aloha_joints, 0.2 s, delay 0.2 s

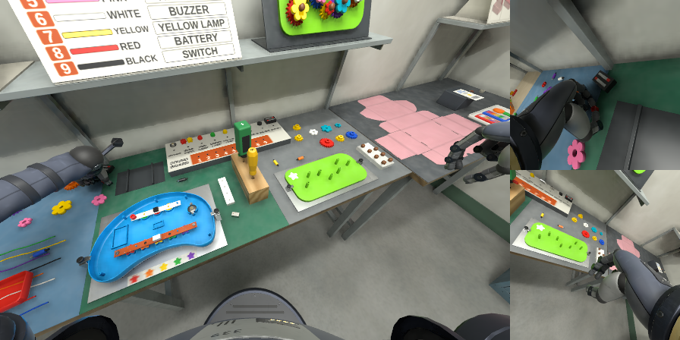R joints 121 104 -85 128 93 -87 19, 360 -419 266, 0 0 -100, 100 10 0, 19, tips 15 29 124, 24 64 125, 6 63 125, -10 40 66, -21 39 60. L joints 58 71 -73 87 39 -76 94, 530 570 -3, 2 6 -100, -37 -93 -6, 3, tips 18 -33 105, 18 -58 108, 7 -44 70, -10 -40 62, -21 -39 56. Torso joints 603. Base. Head 0 49. Camera 128 0 532, 66 0 -75, 0 -100 0
[1.020, 1.243, -1.282, 1.526, 0.677, -1.320, 1.649, 0.03, 0.018, -0.033, 0.105, 0.018, -0.058, 0.108, 0.007, -0.044, 0.070, -0.010, -0.040, 0.062, -0.021, -0.039, 0.056, 2.104, 1.816, -1.487, 2.227, 1.630, -1.511, 0.334, 0.20, 0.015, 0.029, 0.124, 0.024, 0.064, 0.125, 0.006, 0.063, 0.125, -0.010, 0.040, 0.066, -0.021, 0.039, 0.060, 0.603, 0.000, 0.000, 0.000, 0.000, 0.851]

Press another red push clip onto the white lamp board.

[1.035, 1.258, -1.268, 1.558, 0.688, -1.353, 1.638, 0.00, 0.018, -0.035, 0.105, 0.018, -0.056, 0.107, 0.007, -0.044, 0.067, -0.010, -0.041, 0.060, -0.021, -0.040, 0.054, 2.104, 1.816, -1.487, 2.227, 1.631, -1.511, 0.333, 0.19, 0.015, 0.029, 0.124, 0.024, 0.064, 0.125, 0.006, 0.063, 0.125, -0.010, 0.040, 0.066, -0.021, 0.039, 0.060, 0.603, 0.000, 0.000, 0.000, 0.002, 0.848]
